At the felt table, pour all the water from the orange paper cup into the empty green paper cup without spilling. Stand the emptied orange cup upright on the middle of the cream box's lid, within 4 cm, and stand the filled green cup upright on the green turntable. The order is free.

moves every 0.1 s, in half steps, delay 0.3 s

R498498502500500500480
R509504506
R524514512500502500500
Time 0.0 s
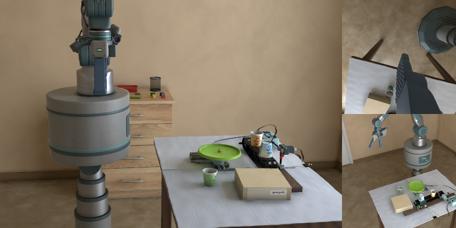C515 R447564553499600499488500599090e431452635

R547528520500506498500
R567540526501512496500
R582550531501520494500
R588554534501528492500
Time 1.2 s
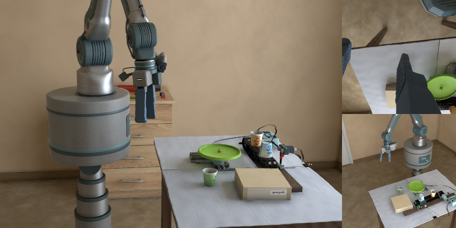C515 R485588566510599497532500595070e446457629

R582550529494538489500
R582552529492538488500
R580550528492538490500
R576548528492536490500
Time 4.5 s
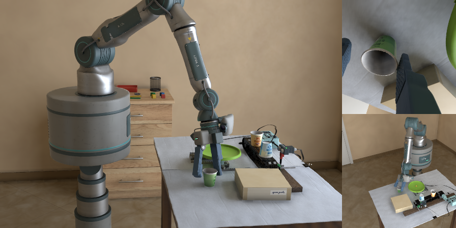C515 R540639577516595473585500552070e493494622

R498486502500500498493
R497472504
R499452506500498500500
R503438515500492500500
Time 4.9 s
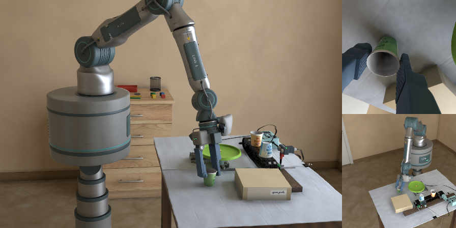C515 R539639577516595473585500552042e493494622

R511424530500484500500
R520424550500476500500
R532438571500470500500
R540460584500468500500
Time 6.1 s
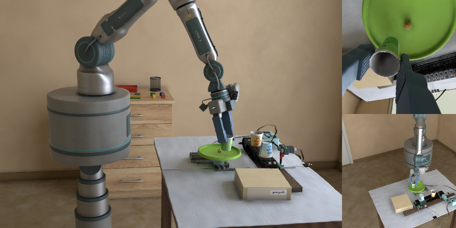C515 R556618609525595482557501582039e491478643

hold
hold
hold
hold
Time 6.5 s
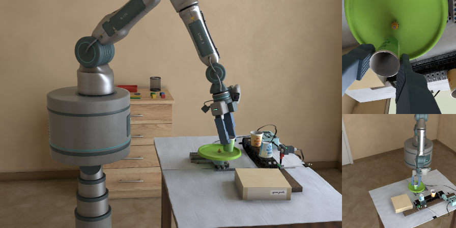C515 R558620612526595483557500582039e494479644

R496496501
R495494503
hold
hold
hold
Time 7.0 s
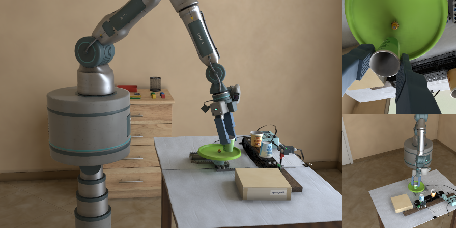C515 R558620612526595483557499582039e494479644

R498498500
R498502500498500500500
R498506500
R500508502
R500508502
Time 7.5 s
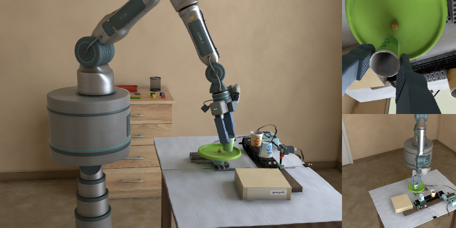C515 R558620612526595483557499582039e493479645

R498508502
R498506500
R498504500
R500504502
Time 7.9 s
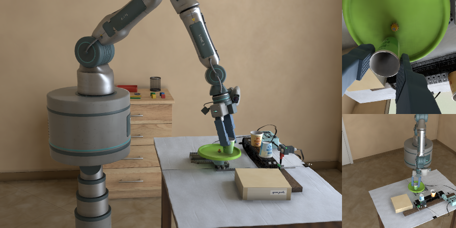C515 R558622612526595482557500582039e495480644

R500504502
R498498502
hold
hold
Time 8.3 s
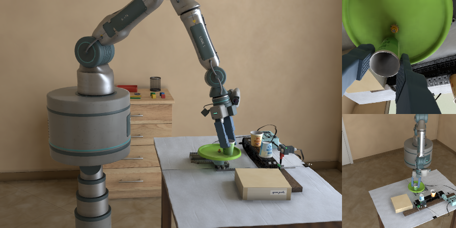C515 R558624612526595482557500582039e495481644

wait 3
R498496502500500500531
R499496504
hold
R501496506
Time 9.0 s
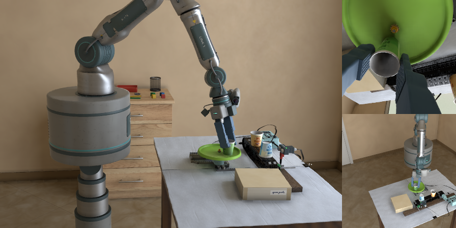C515 R558624612526595482557500582039e495482644

R501492506
R498478510
R496462511
R502442525500498500500
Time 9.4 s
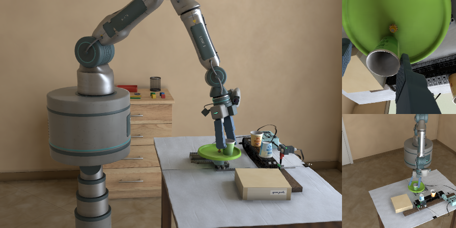C515 R558624613526595482557500582070e496481644

R512434539500492500500
R527440553498482500500
R538456561498472498500
R545474567500464498500
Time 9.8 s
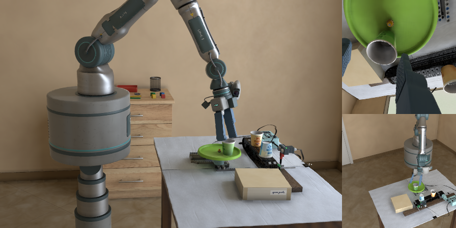C515 R559615616527595482556500583070e492477647

R547484565500462498500
R549492566500464498500
R549494566501464496500
R549500566501466496500
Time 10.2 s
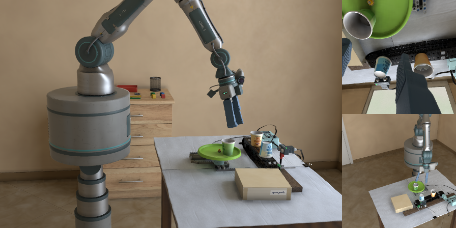C515 R567607628530594487538501593070e490472654

R549506559501472496500
R541518546500482498500
R530524528500492498500
R514518513
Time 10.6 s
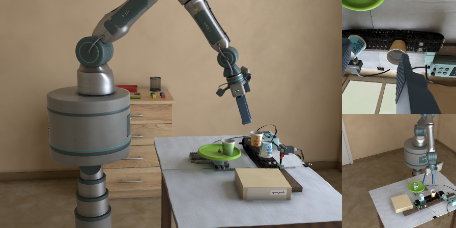C515 R578607641534594495514501599070e494475658

hold
hold
hold
R502508500
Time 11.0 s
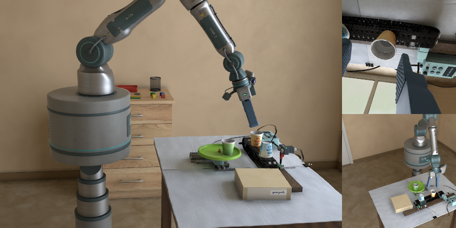C515 R584612646535594497508500600070e499480660

R506520499
R510532500500500498500
R511534498
R509534497
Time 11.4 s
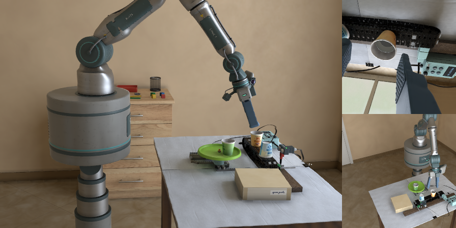C515 R584613646535594497509500600070e499480660

R509526497
R509522497
R504518499
R502510498
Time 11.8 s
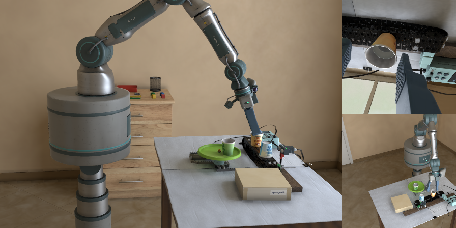C515 R587620645536593497508500600070e504486659

hold
hold
hold
R497498495500500500469
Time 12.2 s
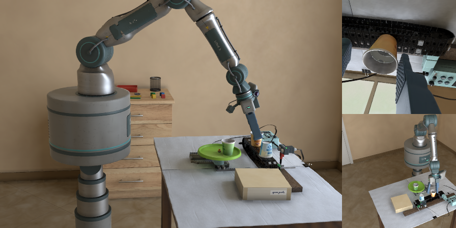C515 R588624644536593497509500600070e506489658

R497498491
R497496491
hold
R496486501
R496474501500498500500
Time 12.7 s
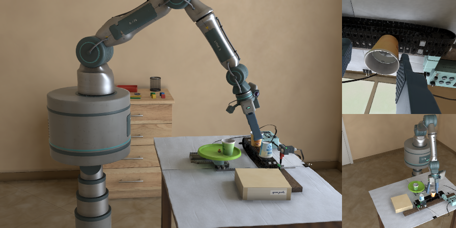C515 R588624643536593497509500600064e506490658

R494452499500494500500
R489436494500488498500
R476430486500476498500
R464434475500466500500
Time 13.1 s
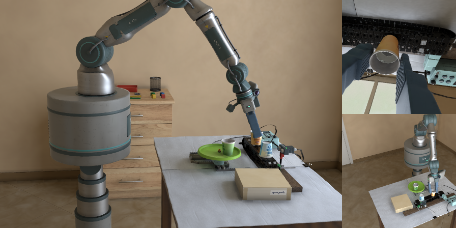C515 R588622643536593497508500600040e505488658

R455448466500460500500
R450464459500460500500
R447480454500460500500
R443488453500460500500
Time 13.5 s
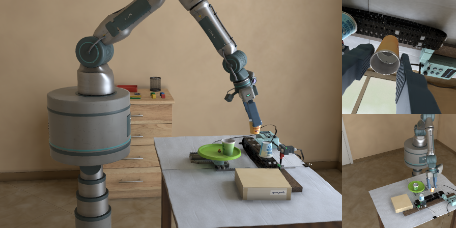C515 R583609640536593503493500600040e497479655

R442494451500460500500
R442498451500460500500
R442498451500460502500
R442498449500458502500
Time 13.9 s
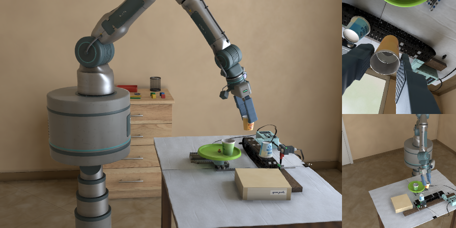C515 R573604631534593513465500594040e490475647

R442498447500458500500
R442500449498460500500
R445498452493464507500
R451498455486468512500
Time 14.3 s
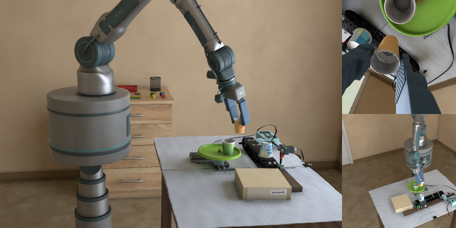C515 R561604620529593522440500580040e486474639

R457502458479474517500
R460508463472478519500
R465518469470484521500
R472526475468486519500
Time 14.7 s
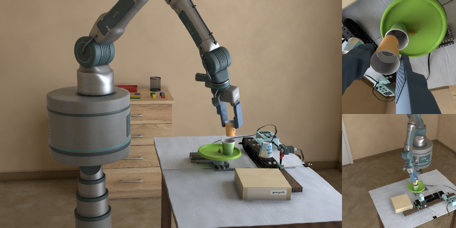C515 R550604610519595524421500562040e483475633

R484534485473492514500
R494532497480496509500
R497522504489498506500
hold
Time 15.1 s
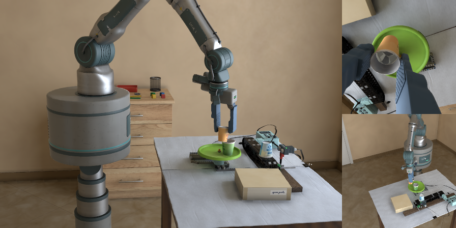C515 R543608603504600508414500551040e485476634

hold
hold
hold
hold
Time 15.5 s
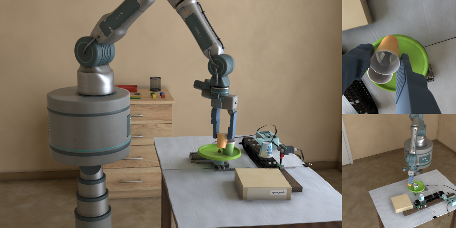C515 R542613602499600499413500548040e488478636

hold
hold
hold
hold
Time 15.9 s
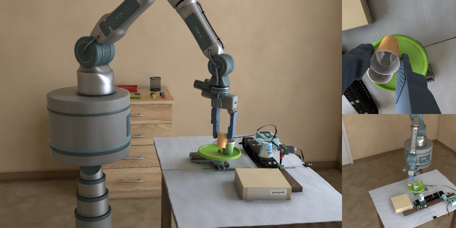C515 R542613602499600499413500549040e488478636

hold
hold
R501496504491500505500
R503496507482500511500
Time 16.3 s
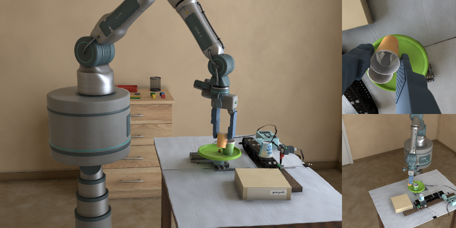C515 R543613602499600499413500549040e488478636

R508494512473500516500
R508494512469500517500
R508494512467500516500
R506496509467500516500
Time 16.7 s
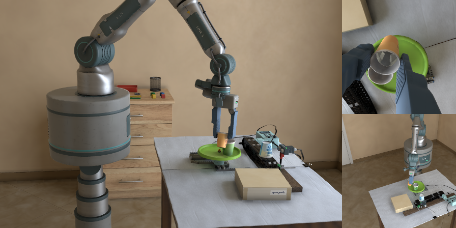C515 R543613603496600493413500549040e490478638

R503496507469500517500
R499496504471500515500
R498498502473500514500
R498498502473500514500
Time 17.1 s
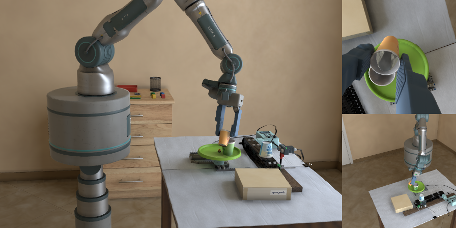C515 R545612604484595472413500549040e496481646

R498498502475500514500
R498498502475498514500
R498498502475498514500
R498496502476500512500
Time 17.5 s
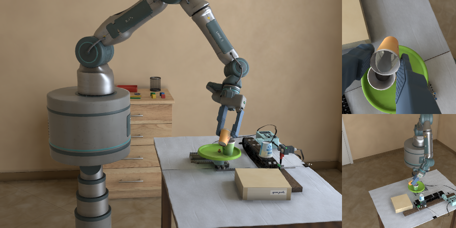C515 R545612605474585454413500549040e502486652

R497494504476500512500
R497494504475500514500
R499494504475500514500
R499494504475500514500
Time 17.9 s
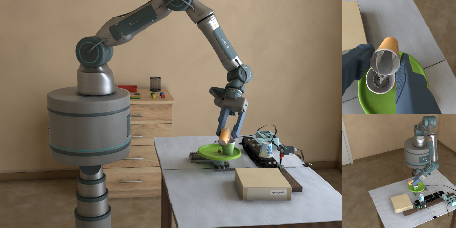C515 R546612605467574441413500549040e507492657

R499492506475500514500
R499492506475500514500
R499492506473500514500
R499492504471498515500
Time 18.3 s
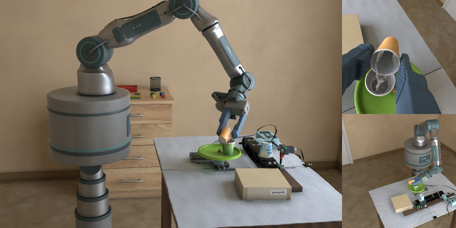C515 R546612605460559430413500549040e512500661

R499492506471498517500
R501492506469500517500
R501492506466500518500
R499492506466500518500
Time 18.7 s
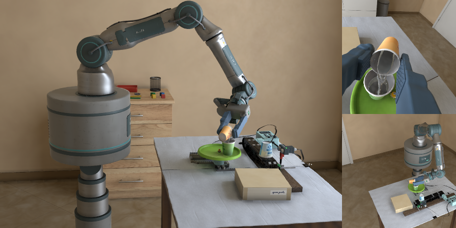C515 R546610606455541420413500549040e517509665

R499492506471500517500
R499492506473500514500
R499494504480500511500
R499496504484500507500
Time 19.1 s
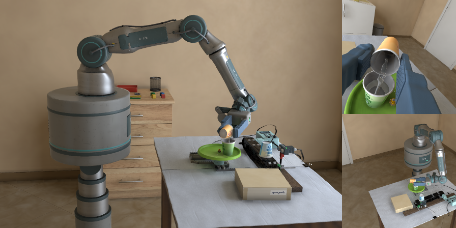C515 R547609607452516414413500549040e522523668

R500496502491498505500
hold
hold
hold
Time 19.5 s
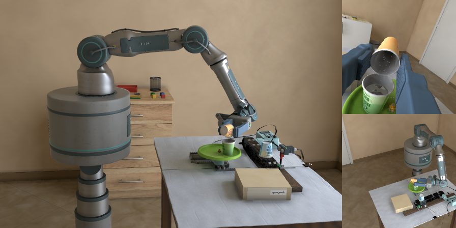C515 R547609608451500413413501549040e523532669

hold
hold
hold
hold
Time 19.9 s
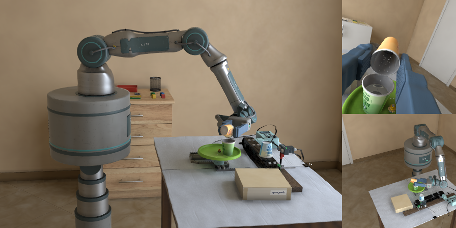C515 R547609608451498413413500549040e524533669

hold
hold
R496498497514500492500
R495500495529502487500
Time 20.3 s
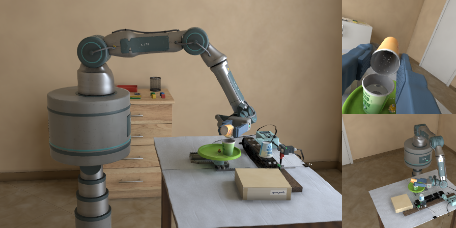C515 R547609608451498413413500549040e524533669

R493496495536502482500
R493498495536502480500
R497498495534508480500
R497498495532514479500
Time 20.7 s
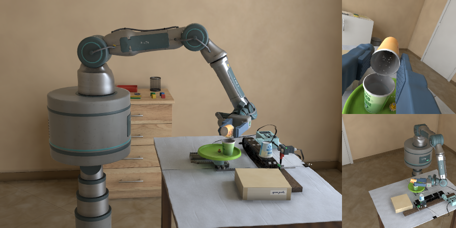C515 R547609607451508413413500549040e523527668

R498498498530520481500
R498498498528526481500
R503498496525528482500
R505498493522530481500
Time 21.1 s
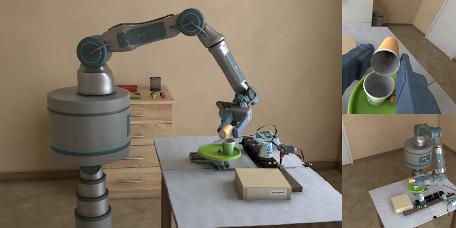C515 R546609606450535420415500553040e519514665

R508500491520530479500
R510500488520530479500
R515500482518530477500
R518502481518530477500
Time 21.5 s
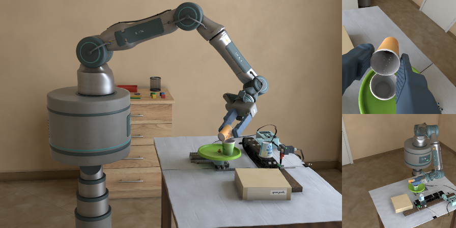C515 R547609605443554439427500568040e516509658

R520502479516530476500
R522502477514530476500
R525502476513530474500
R525502476513530474500
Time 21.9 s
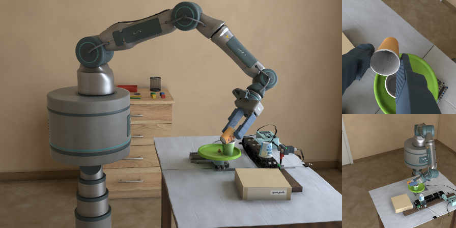C515 R550610601442570460443500582040e514509649

R525502476511530473500
R525502476509528473500
R525502474507528471500
R527500474507530471500
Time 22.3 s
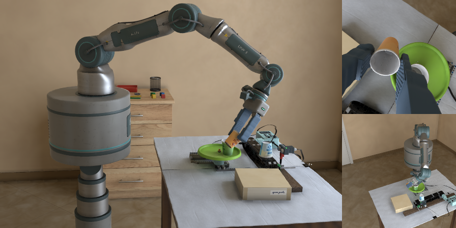C515 R555611596448583479462500592040e512510640

R527500472505530470500
R527502472503530472500
R528502470501530472500
R528504470501530470500
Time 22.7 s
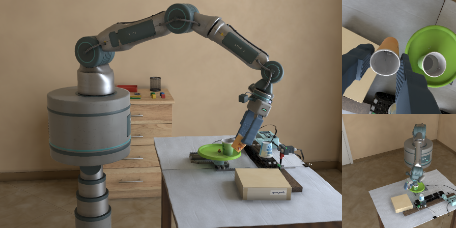C515 R561612590463593493482500598040e509510633

R526504470499530469500
R526504470497530471500
R528506470495530471500
R528508468493530470500
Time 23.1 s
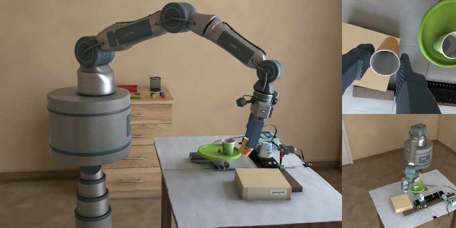C515 R567613584481598501503500600040e505509627

R524510468493530472500
R524512468491528472500
R524518470489526472500
R519522473488524474500
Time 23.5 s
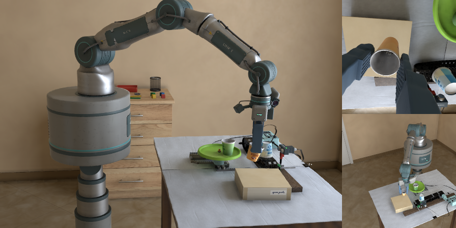C515 R573615577501600500524500597040e502506624

R514532480491518480500
R508536487494512487500
R503526496
hold
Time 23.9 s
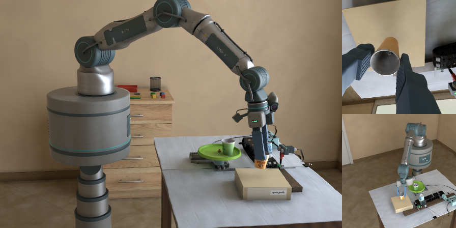C515 R578620571519598491542500591040e500505622

R498496502498500500500
hold
hold
hold
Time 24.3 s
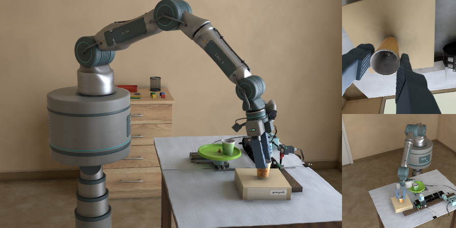C515 R579625569524596488547499588040e500507621

R498500502
R498504502
R498506502
R498506502
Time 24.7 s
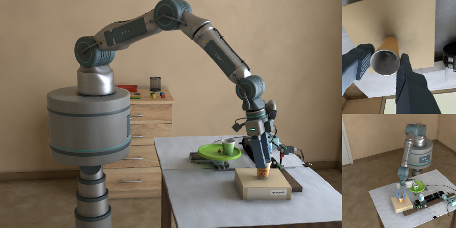C515 R579625569524596487547500588040e500507621

R498504502
R498504502
R498496502
hold
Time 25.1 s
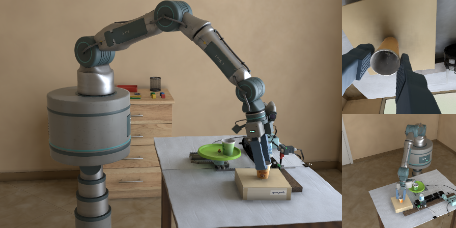C515 R579627569524596488547500588040e501508621

hold
hold
hold
hold
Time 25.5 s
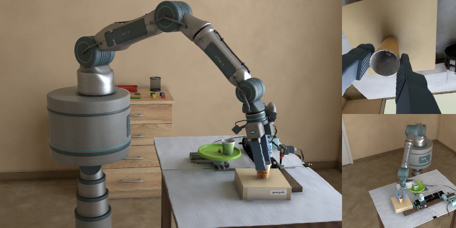C515 R579627569524596487547500588039e501508621

R497496504498500500530
R499496506
R501494508
R499490506
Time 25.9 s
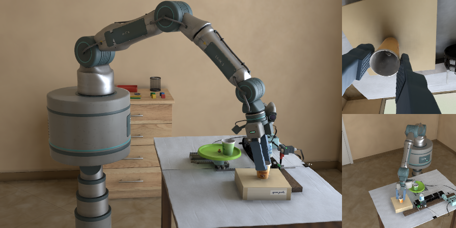C515 R579627569524596487547500588039e501508621

R495478507
R490462508
R485440514
R481424515
